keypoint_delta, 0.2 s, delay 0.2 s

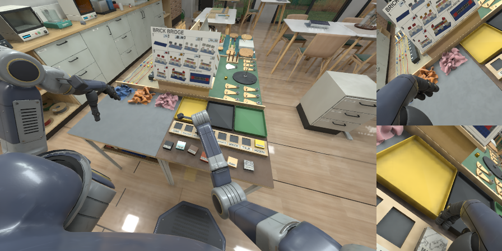R 70 598 458, 0 100 0, 27 0 96, 66, tips 15 6 124, 24 87 126, 6 87 125, -10 40 65, -22 39 58. L -306 330 353, 0 100 0, -26 0 -97, 96, tips 15 12 123, 21 -106 124, 4 -106 125, -13 -107 122, -28 -104 102. Base. Head 15 51. Camera 648, 0 78 62, 100 0 0

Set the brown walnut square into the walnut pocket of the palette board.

R482476449491501498509501501t500500500i500500500m500500500r500500500l500500502 L500500500500500500500500500
